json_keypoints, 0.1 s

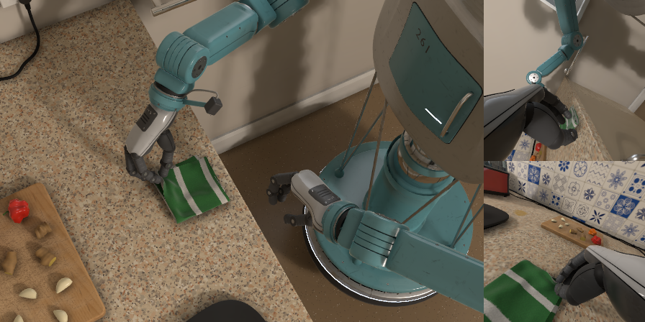R 616 -94 922, -3 38 -93, 100 7 0, 1, tips 16 41 122, 21 54 124, 4 58 123. L 469 86 993, 33 -26 -91, 3 96 -26, 21, tips 15 -29 124, 21 -64 126, 4 -65 126. Camera 788 434 2094, -24 -37 -90, -88 47 4
{"right": {"points": [619.6, -139.1, 1033.2, 606.0, -94.8, 922.0, 626.5, -93.3, 922.0], "thumb": [15.8, 40.6, 122.0], "index": [21.1, 54.5, 123.7], "middle": [4.4, 57.7, 123.4]}, "left": {"points": [428.7, 116.7, 1102.1, 469.4, 105.7, 987.9, 468.2, 66.2, 998.6], "thumb": [15.1, -28.7, 124.1], "index": [21.3, -64.1, 125.6], "middle": [3.7, -65.0, 125.7]}}

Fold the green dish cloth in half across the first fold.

{"right": {"points": [619.5, -139.1, 1033.1, 606.3, -94.8, 922.0, 626.2, -93.3, 922.0], "thumb": [16.5, 45.6, 120.3], "index": [20.8, 50.6, 122.4], "middle": [4.4, 57.0, 123.1]}, "left": {"points": [428.6, 116.6, 1102.1, 469.4, 105.5, 988.0, 468.1, 66.4, 998.5], "thumb": [15.2, -28.9, 124.4], "index": [21.3, -65.0, 125.3], "middle": [3.8, -64.9, 125.8]}}
